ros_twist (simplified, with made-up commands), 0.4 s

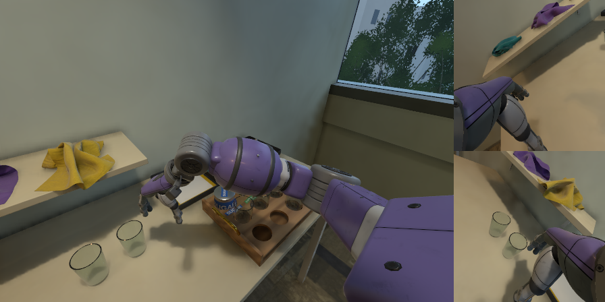R 528 -160 938, 0 0 -100, 87 49 0, 81, tips 15 -2 124, 24 95 126, 6 95 125, -10 40 66. L 384 454 1003, 0 0 -100, -100 1 0, 96, tips 15 12 123, 21 -106 124, 4 -106 125, -13 -107 122. Base. Head -41 29. Camera 160 -60 1321, 65 -58 -49, -66 -75 0

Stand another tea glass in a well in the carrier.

right_twist: {linear: {x: 0.111, y: 0.147, z: -0.040}, angular: {x: 0.00, y: 0.01, z: -0.14}}
right_gripper: {position: 0.083}
right_thumb: {thumb_x: 0.000, thumb_y: 0.000, thumb_z: 0.000}
right_index: {index_x: 0.000, index_y: 0.000, index_z: 0.000}
right_middle: {middle_x: 0.000, middle_y: 0.003, middle_z: 0.000}
right_ring: {ring_x: 0.000, ring_y: 0.000, ring_z: 0.000}
left_twist: {linear: {x: 0.000, y: 0.000, z: 0.000}, angular: {x: 0.00, y: 0.00, z: 0.00}}
left_gripper: {position: 0.096}
left_thumb: {thumb_x: 0.000, thumb_y: 0.000, thumb_z: 0.000}
left_index: {index_x: 0.000, index_y: 0.000, index_z: 0.000}
left_middle: {middle_x: 0.000, middle_y: 0.000, middle_z: 0.000}
left_ring: {ring_x: 0.000, ring_y: 0.000, ring_z: 0.000}
cmd_vel: {linear: {x: 0.000, y: 0.000}, angular: {z: 0.000}}
head: {pan: 0.00, tilt: 0.00}
